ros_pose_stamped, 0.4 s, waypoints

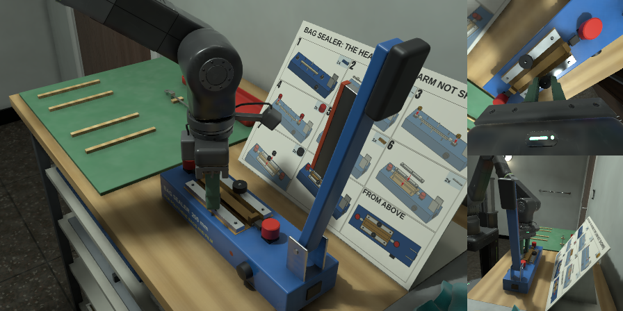R 273 506 80, 0 0 -100, 87 -50 0, 23. Base. Camera 816 198 571, -70 45 -55, 53 85 1
pose: {position: {x: 0.2730, y: 0.5058, z: 0.0802}, orientation: {x: -0.865, y: -0.501, z: -0.001, w: 0.001}}
gripper: {position: 0.0233}
base: {forward: 0.0000, left: 0.0000, turn_left: 0.000}

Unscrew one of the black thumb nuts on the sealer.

pose: {position: {x: 0.2731, y: 0.5054, z: 0.0806}, orientation: {x: -0.867, y: -0.498, z: 0.002, w: -0.001}}
gripper: {position: 0.0342}
base: {forward: 0.0007, left: 0.0009, turn_left: 0.000}
